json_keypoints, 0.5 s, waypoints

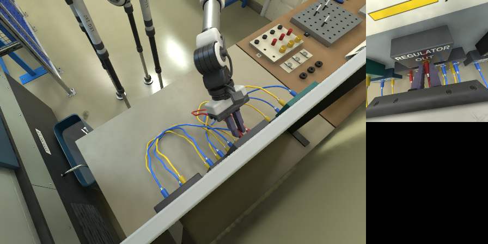R 976 -2 243, 70 3 -71, 3 -100 -1, 14. Base. Camera 1066 -259 769, -35 24 -90, 58 82 -1
{"arm": {"points": [892.3, -5.7, 328.5, 975.8, 14.4, 243.0, 976.9, -19.2, 242.9]}, "base": [0.0, 0.0, 0.000]}

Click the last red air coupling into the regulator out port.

{"arm": {"points": [905.3, -4.3, 328.6, 989.8, 8.8, 243.8, 990.4, -11.2, 243.7]}, "base": [0.1, -0.3, 0.000]}
